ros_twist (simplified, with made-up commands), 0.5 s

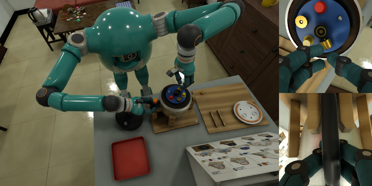R 484 97 131, 1 84 -54, -100 1 0, 0, tips 0 13 138, 12 0 142, -12 -2 142. L 456 218 252, 4 2 -100, -94 -35 -5, 2, tips 0 11 146, 12 -10 147, -12 -7 147. Base. Camera 798 20 784, -54 1 -84, 19 97 -11

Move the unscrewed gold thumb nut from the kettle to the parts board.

right_twist: {linear: {x: 0.000, y: 0.000, z: 0.000}, angular: {x: 0.00, y: 0.00, z: 0.00}}
right_gripper: {position: 0.000}
right_thumb: {thumb_x: 0.000, thumb_y: 0.000, thumb_z: 0.000}
right_index: {index_x: 0.000, index_y: 0.000, index_z: 0.000}
right_middle: {middle_x: 0.000, middle_y: 0.000, middle_z: 0.000}
left_twist: {linear: {x: 0.000, y: -0.003, z: 0.000}, angular: {x: -0.01, y: 0.01, z: 1.26}}
left_gripper: {position: 0.028}
left_thumb: {thumb_x: 0.000, thumb_y: 0.029, thumb_z: 0.001}
left_index: {index_x: 0.000, index_y: -0.027, index_z: 0.001}
left_middle: {middle_x: 0.000, middle_y: -0.034, middle_z: 0.000}
cmd_vel: {linear: {x: 0.000, y: 0.000}, angular: {z: 0.000}}
